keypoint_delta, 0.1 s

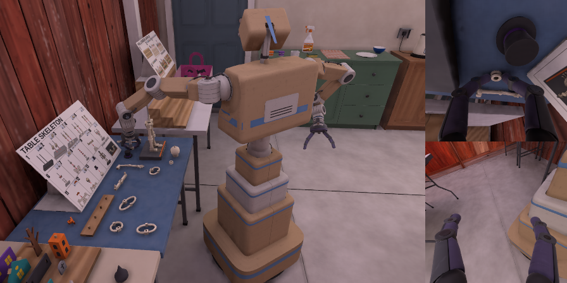R 575 827 1282, -16 51 -85, -91 26 33, 126, tips 0 -74 146, 0 74 147. L -468 865 1345, -14 90 40, -95 -1 -31, 19, tips 0 18 146, 0 -17 146. Base. Camera 881, 0 53 85, 100 1 0

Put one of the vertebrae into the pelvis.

R500500500i500500500 L501499501517501504487500494t500498499i500503500 B500500500
